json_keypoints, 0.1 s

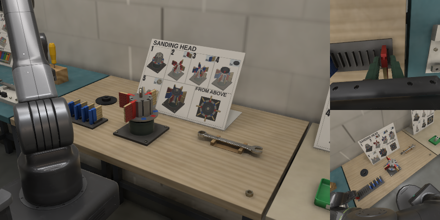R 484 480 58, 0 -1 -100, 5 100 -1, 23. Base. Camera -416 -582 603, 79 44 -42, 49 -87 1
{"arm": {"points": [484.4, 481.1, 177.5, 483.3, 458.5, 57.7, 485.4, 501.4, 57.3]}, "base": [0.0, 0.0, 0.000]}

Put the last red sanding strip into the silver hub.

{"arm": {"points": [484.2, 479.7, 162.1, 483.4, 457.6, 42.2, 485.4, 500.5, 42.0]}, "base": [-0.1, 0.1, 0.000]}
